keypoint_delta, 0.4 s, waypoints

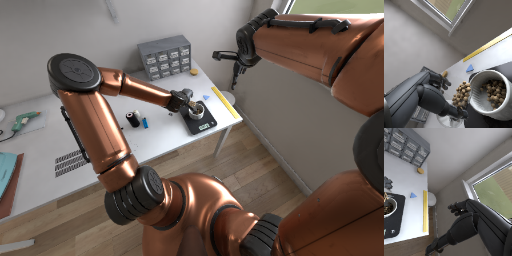R 166 322 423, 0 100 0, 34 0 94, 81, tips 13 -10 103, 18 89 104, 3 90 105, -11 90 102. L -18 543 520, 3 95 30, -33 29 -90, 59, tips 14 1 106, 18 -71 106, 3 -71 106, -11 -68 102. Camera 652, 0 85 53, 100 0 0

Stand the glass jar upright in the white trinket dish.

R500500500 L473497512552494490536506467t499468499i500513499m500515497r500505499
